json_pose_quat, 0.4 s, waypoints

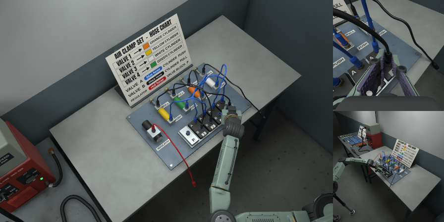R 816 80 941, 73 -34 -59, -42 -91 0, 14. Base. Camera 185 543 2236, 48 -12 -87, -32 -95 -5
{"arm": {"position": [0.816, 0.080, 0.941], "rotation": [0.096, 0.870, -0.193, 0.443], "gripper": 0.014}, "base": [0.000, 0.000, 0.000]}

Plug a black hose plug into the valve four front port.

{"arm": {"position": [0.816, 0.080, 0.929], "rotation": [0.096, 0.873, -0.193, 0.437], "gripper": 0.000}}
